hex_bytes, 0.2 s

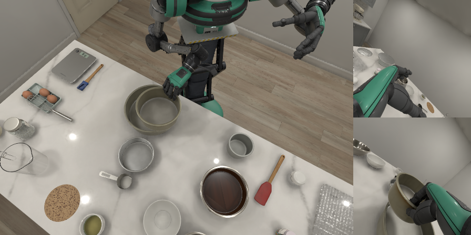R 5 759 462, -27 91 -31, -62 -41 -67, 0, tips 16 37 123, 21 50 125, 5 49 123, -13 52 121, -27 64 109. L 338 411 466, -92 22 -33, -33 5 94, 96, tips 15 12 123, 21 -106 124, 4 -106 125, -13 -107 122, -28 -104 102. Camera 940, 2 90 43, 100 -2 0

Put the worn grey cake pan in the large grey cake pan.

63886284180875B96BFFF800800800800800800800800800800800800800800800800800800800800800000800800800800800800800800800800800800800800800
